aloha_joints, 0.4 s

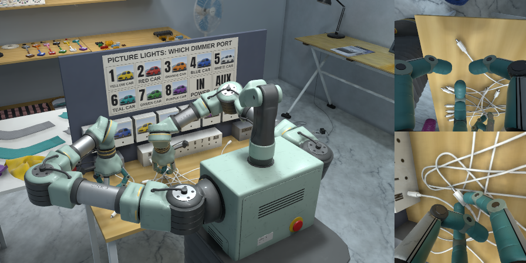R joints 105 -3 -117 84 -121 91 95, 560 15 60, 35 -25 -91, -74 52 -42, 21, tips 0 27 98, 9 9 148, -15 6 151. L joints 95 52 -89 110 -123 114 49, 466 271 108, 0 0 -100, 87 49 0, 28, tips 0 22 132, 19 -11 132, -19 -11 133. Torso joints 281. Base. Camera -626 583 924, 76 -45 -47, -51 -86 0
[1.661, 0.911, -1.560, 1.913, -2.154, 1.994, 0.854, 0.20, 0.000, 0.022, 0.132, 0.019, -0.011, 0.132, -0.019, -0.011, 0.133, 1.833, -0.045, -2.049, 1.469, -2.116, 1.595, 1.656, 0.15, 0.000, 0.027, 0.098, 0.009, 0.009, 0.148, -0.015, 0.006, 0.151, 0.281, 0.000, 0.000, 0.000]

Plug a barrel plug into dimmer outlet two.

[1.661, 0.911, -1.560, 1.914, -2.154, 1.994, 0.854, 0.20, 0.000, 0.022, 0.132, 0.019, -0.011, 0.132, -0.019, -0.011, 0.133, 1.844, 0.037, -2.077, 1.505, -2.132, 1.587, 1.653, 0.05, 0.000, 0.027, 0.098, 0.003, 0.007, 0.145, -0.010, 0.006, 0.149, 0.281, 0.000, 0.000, 0.000]
